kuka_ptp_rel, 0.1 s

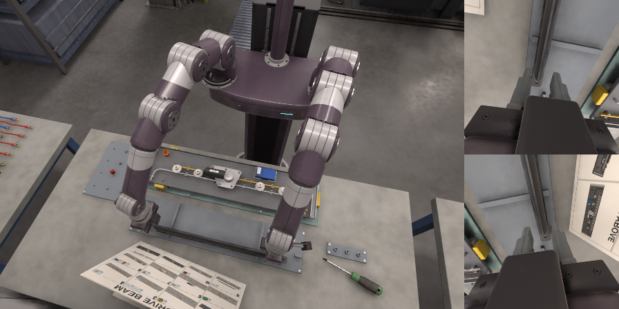R joints 15 67 27 41 0 45 -104, 562 -320 73, -1 0 -100, 100 -1 -1, 32. L joints -9 74 4 65 -1 37 -81, 561 111 74, 0 1 -100, -100 1 0, 32. Torso joints 886. Base. Camera 744 38 1015, -48 -14 -87, -23 97 -2

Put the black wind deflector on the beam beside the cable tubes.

R: PTP_REL {A1 -0.03, A2 0.68, A3 -0.18, A4 -0.39, A5 0.00, A6 -0.10, A7 0.03}
L: PTP_REL {A1 0.03, A2 0.86, A3 -0.17, A4 -0.83, A5 0.00, A6 0.15, A7 -0.03}
